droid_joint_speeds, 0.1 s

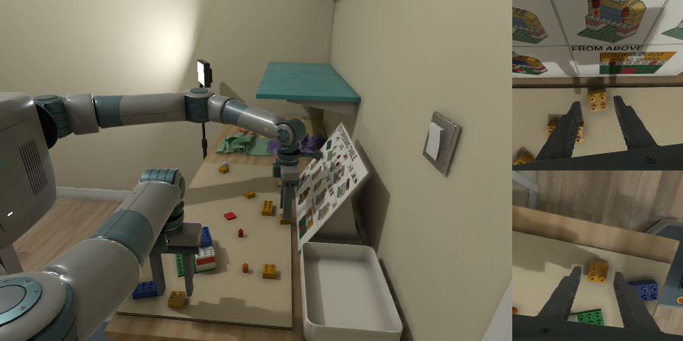R joints 91 35 -95 123 -92 86 0, 487 -120 834, 0 0 -100, -100 3 0, 52. L joints 91 25 -96 64 -87 85 -139, 760 207 834, 0 0 -100, 4 -100 0, 51. Torso joints 603. Base. Camera 658 -642 1384, 1 90 -44, 100 0 2

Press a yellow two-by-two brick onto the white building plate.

[0.00, 0.00, 0.00, 0.00, 0.00, 0.00, 0.00, 0.60, 0.00, 0.00, 0.00, 0.00, 0.00, 0.00, 0.00, 0.60, 0.000, 0.000, 0.000, 0.00]
